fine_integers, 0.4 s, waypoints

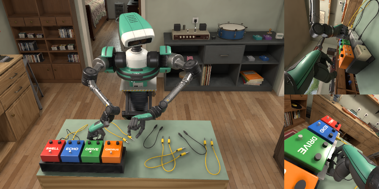R 638 -200 78, 14 0 -99, 0 -100 0, 0, tips 18 36 106, 20 56 108, 6 45 63, -10 43 56, -22 42 51. L 675 18 167, 72 -28 -64, -2 91 -42, 13, tips 15 -27 124, 15 -67 125, 7 -43 74, -10 -40 66, -21 -39 60. Base. Camera 1598 130 992, -85 -5 -53, -5 100 -3
63806,-19997,7804,31310,77,2151,0,1769,3649,10610,1951,5602,10783,638,4467,6272,-1002,4311,5593,-2194,4210,5064,67493,1823,16717,-2384,23017,-4948,1259,1531,-2742,12403,1547,-6704,12520,669,-4298,7371,-973,-3982,6624,-2107,-3870,5982,0,0,0

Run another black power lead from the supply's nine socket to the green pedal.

64226,-19933,7851,31303,-37,1978,42,1844,4831,10022,2130,4290,9876,638,4471,6267,-1014,4335,5587,-2156,4211,5054,67505,1825,16731,-2382,23018,-4950,1241,1523,-2752,12403,1541,-6711,12540,663,-4326,7351,-977,-3981,6612,-2082,-3863,5989,0,-5,-1
